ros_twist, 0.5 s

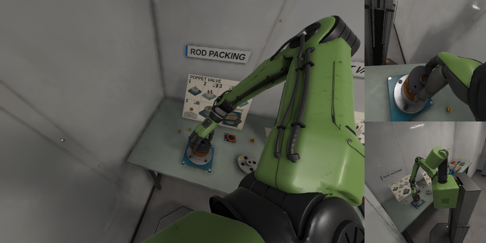R 363 -262 136, -6 7 -100, -9 99 8, 89, tips 16 -3 125, 21 101 126, 3 100 125, -13 96 122. Base. Head -26 49. Camera 121 -35 660, 59 -29 -75, -44 -90 0

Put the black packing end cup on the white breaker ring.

twist: {linear: {x: 0.000, y: 0.001, z: -0.010}, angular: {x: 0.00, y: 0.00, z: 0.00}}
gripper: {position: 0.074}
thumb: {thumb_x: 0.000, thumb_y: 0.000, thumb_z: 0.000}
index: {index_x: 0.000, index_y: 0.000, index_z: 0.000}
middle: {middle_x: 0.000, middle_y: 0.000, middle_z: 0.000}
ring: {ring_x: 0.000, ring_y: 0.000, ring_z: 0.000}
cmd_vel: {linear: {x: 0.000, y: 0.000}, angular: {z: 0.000}}
head: {pan: 0.00, tilt: 0.00}
